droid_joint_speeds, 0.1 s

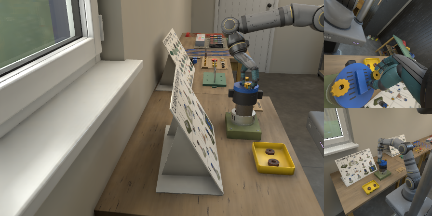R joints 13 28 12 76 23 101 -130, 444 39 205, 0 0 -100, -61 79 0, 30, tips 13 18 104, 17 61 105, 3 60 105. Torso joints 573. Base. Camera 572 1120 575, 16 -90 -40, -99 -17 -1

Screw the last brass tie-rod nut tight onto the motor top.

[-0.01, -0.02, 0.00, 0.03, -0.02, -0.04, -0.03, 0.63, 0.000, 0.000, 0.000, 0.000, 0.000, 0.000, 0.000, 0.000, 0.000, 0.000, 0.000, 0.000, 0.00]
